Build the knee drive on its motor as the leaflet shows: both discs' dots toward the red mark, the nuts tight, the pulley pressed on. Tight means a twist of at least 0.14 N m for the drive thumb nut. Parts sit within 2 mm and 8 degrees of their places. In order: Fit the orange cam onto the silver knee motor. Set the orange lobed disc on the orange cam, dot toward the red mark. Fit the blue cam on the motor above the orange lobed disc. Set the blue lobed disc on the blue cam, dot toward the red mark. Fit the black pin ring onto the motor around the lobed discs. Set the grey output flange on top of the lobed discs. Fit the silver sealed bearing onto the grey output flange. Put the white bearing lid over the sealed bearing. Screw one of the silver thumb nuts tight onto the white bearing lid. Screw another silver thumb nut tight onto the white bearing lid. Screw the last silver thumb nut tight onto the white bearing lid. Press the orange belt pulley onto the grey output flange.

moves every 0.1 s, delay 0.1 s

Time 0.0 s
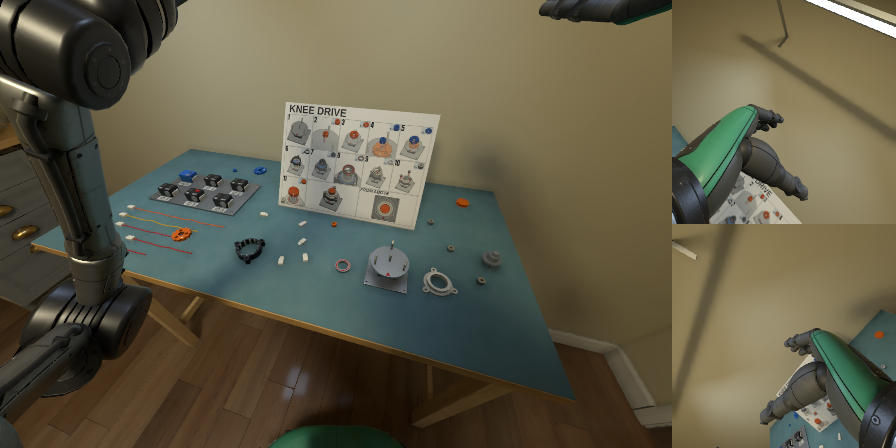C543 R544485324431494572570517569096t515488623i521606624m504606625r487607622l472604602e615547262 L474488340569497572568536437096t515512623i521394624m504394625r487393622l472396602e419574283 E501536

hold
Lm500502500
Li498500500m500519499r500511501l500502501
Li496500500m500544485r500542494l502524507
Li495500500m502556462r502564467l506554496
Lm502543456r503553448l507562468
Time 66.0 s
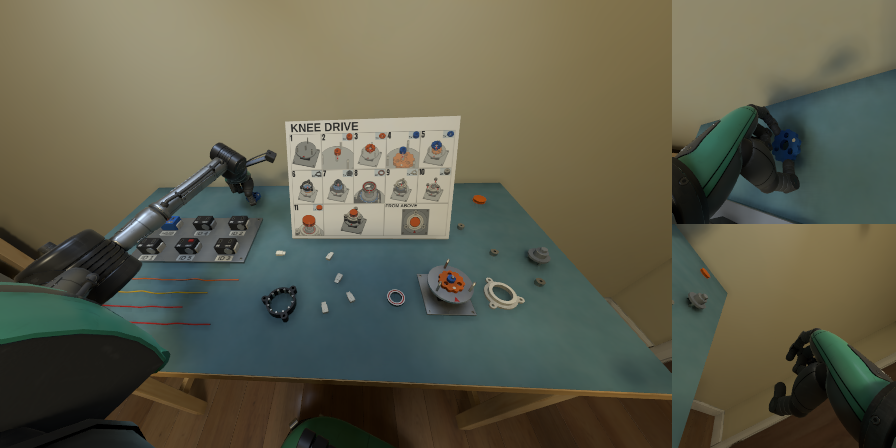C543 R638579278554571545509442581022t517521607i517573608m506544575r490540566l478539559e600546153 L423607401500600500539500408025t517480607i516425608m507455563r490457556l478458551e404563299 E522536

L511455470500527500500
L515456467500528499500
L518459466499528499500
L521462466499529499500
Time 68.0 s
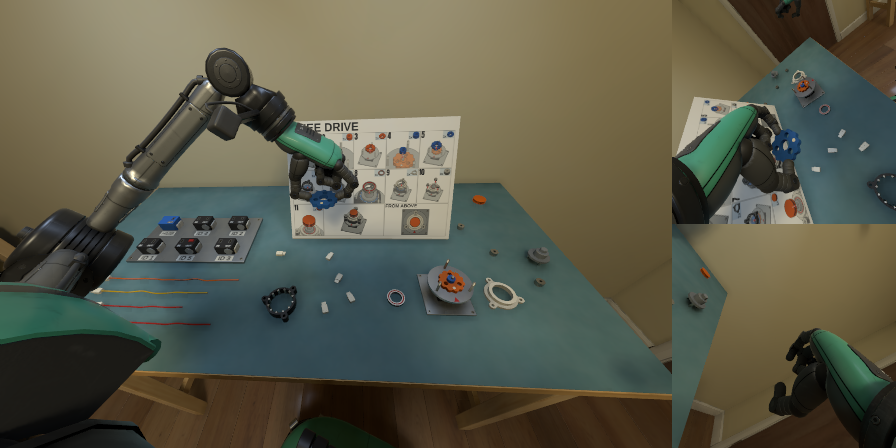C543 R638579278554571545509442581022t517521607i517573608m506544575r490540566l478539559e600546153 L493561331499600500400499503025t517480607i517425608m507455563r490457556l478458551e404556302 E522536

L547509473
L548512475500500499500
L548515478
L548518480
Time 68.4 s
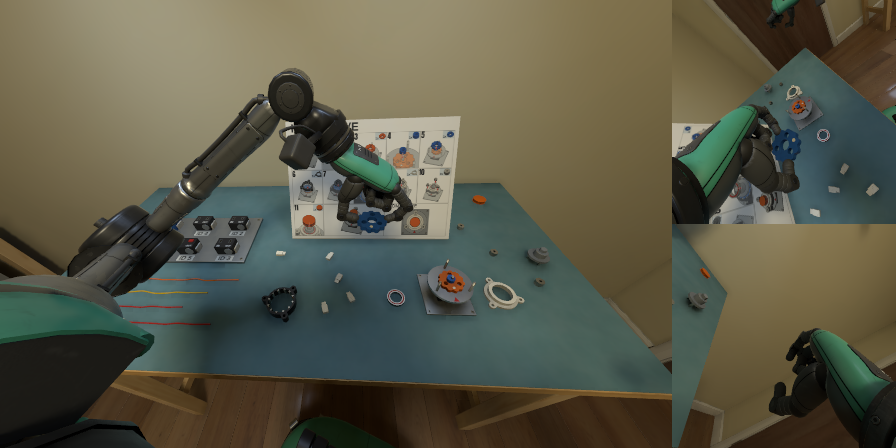C543 R638579278555571545509442581022t517521607i517573608m506544575r490540566l478539559e600546153 L513566320499600500400499504025t517480607i517425608m507455563r490457556l478458551e419561309 E522536

L547521483
L547525486
L545529490
L543532494
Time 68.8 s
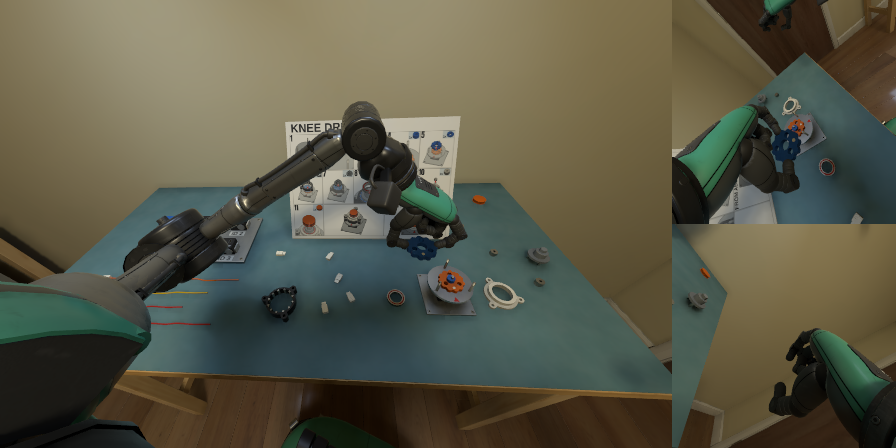C543 R638579278554571545509442581022t517521607i517573608m506544575r490540566l478539559e600546153 L533576313499600500400499504025t517480607i517425608m507455563r490457556l478458551e435566312 E522536

L538534499
L533534504
L523527506
L513519506
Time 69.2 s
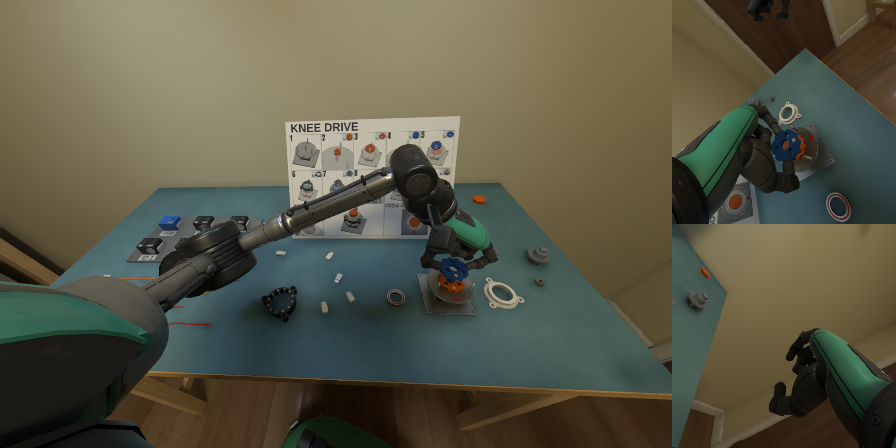C543 R638579278554571545509442581022t517521607i517573608m506544575r490540566l478539559e600546153 L549590312499600500400499504025t517480607i517425608m507455563r490457556l478458551e447570310 E522536

L505510504
hold
hold
hold
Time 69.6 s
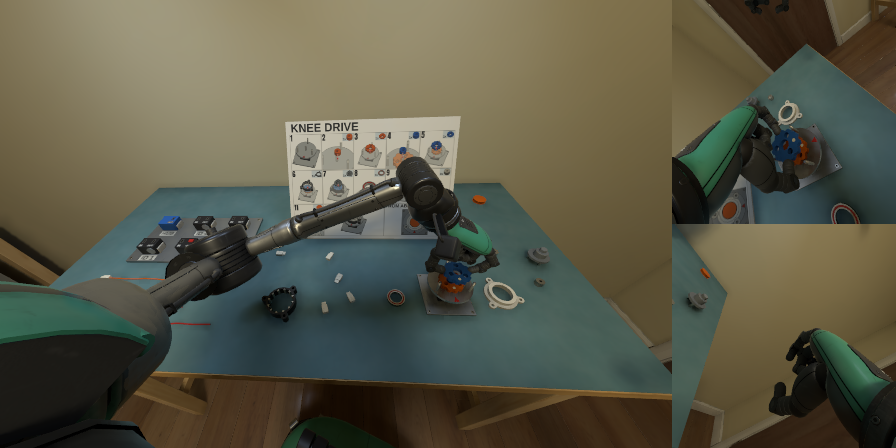C543 R638579278554571545509442581022t517521607i517573608m506544575r490540566l478539559e600546153 L551593313500600500400500504025t517480607i517425608m507455563r490457556l478458551e449572309 E522536

L499502502501493499500
L499505504502488498500
L499509503501491499500t499490497
L499510502500496500500
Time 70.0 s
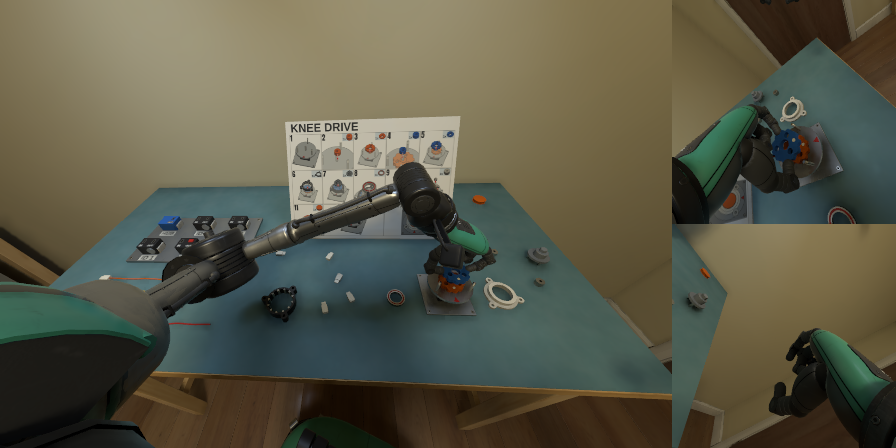C543 R638579278554571545509442581022t517521607i517573608m506544575r490540566l478539559e600546153 L551595314501600502400502493025t517480607i517425608m507455563r490457556l478458551e448573309 E522536

L500507501500498500500
L500503500
hold
hold
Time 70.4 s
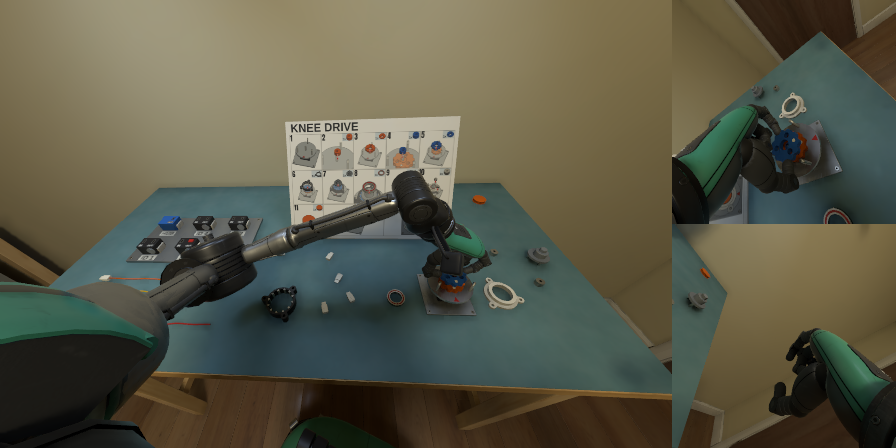C543 R638579278554571545509442581022t517521607i517573608m506544575r490540566l478539559e600546153 L551598315501600501400501491025t516480607i517425608m507455563r490457556l478458551e447574308 E522536

hold
L500501500
L500502499500499500500
L500503499
L500502500
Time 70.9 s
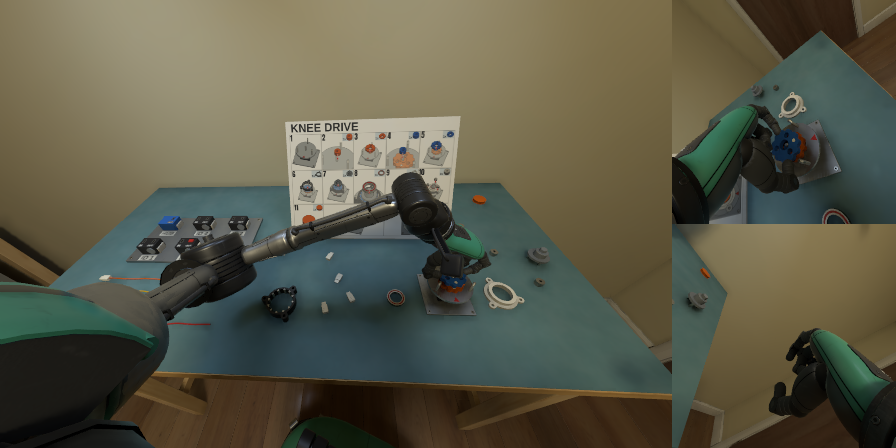C543 R638579278554571545509442581022t517521607i517573608m506544575r490540566l478539559e600546153 L551598314501600501401501490025t516480607i517425608m507455563r490457556l478458551e447575308 E522536

L500502501
L500502500
L500503500
L500503500
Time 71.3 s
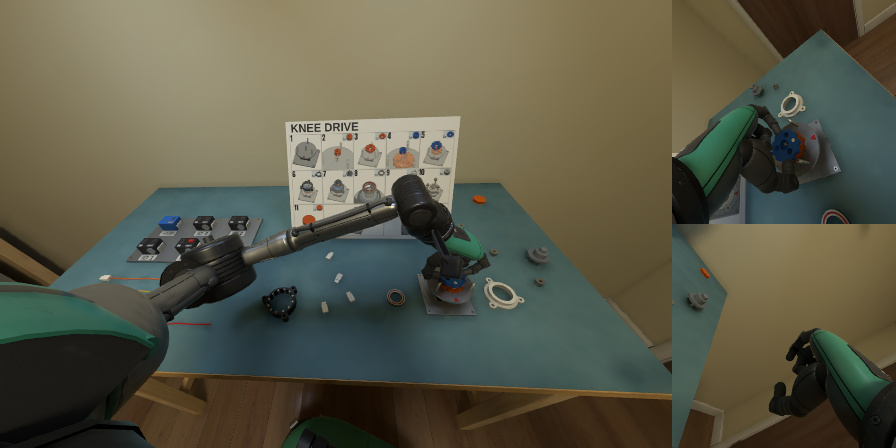C543 R638579278554571545509442581022t517521607i517573608m506544575r490540566l478539559e600546153 L551599315501600501401501490025t516480607i517425608m507455563r490457556l478458551e447575307 E522536

L500503500
L500503499
L500503500
L500504500
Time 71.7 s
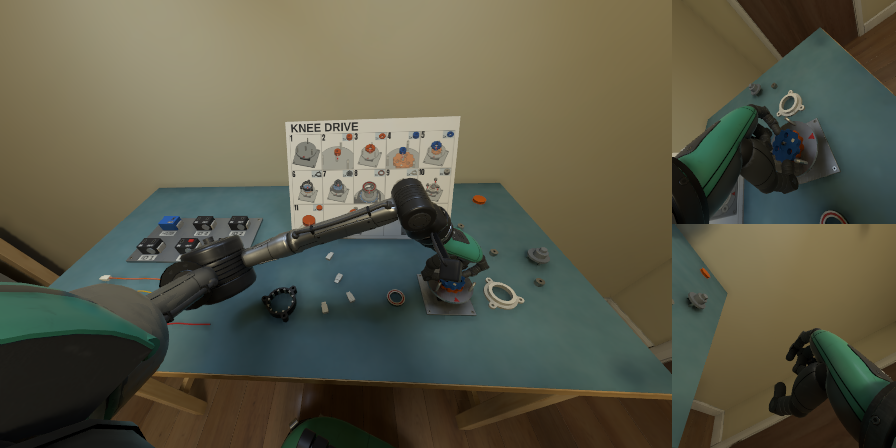C543 R638579278554571545509442581022t517521607i517573608m506544575r490540566l478539559e600547153 L551601315501600502401501490025t515480607i517425608m507455563r490457556l478458551e446576307 E522536

L500504500
L499505500
L500500500
hold
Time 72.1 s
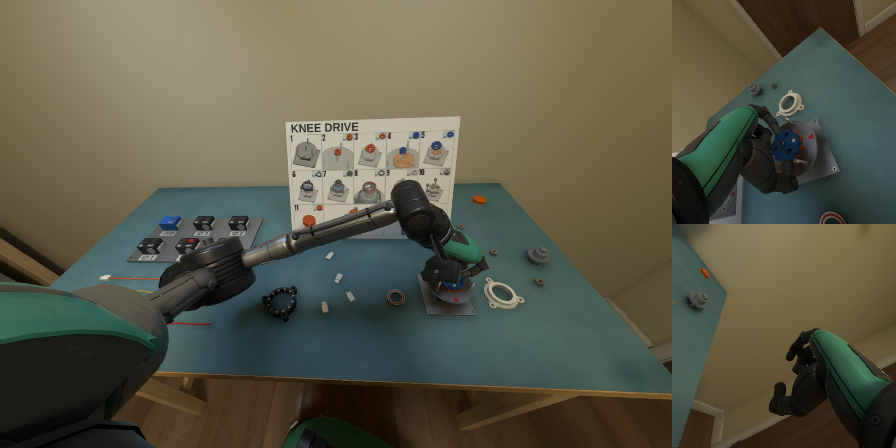C543 R638579278554571545509442581022t517521607i517573608m506544575r490540566l478539559e600547153 L551601315502600502401502490025t515480606i517425607m507455563r490457556l478458551e446576307 E522536

L500500500500500500500
hold
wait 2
Lt501495499i501506498
L499500500t500499500i500501500
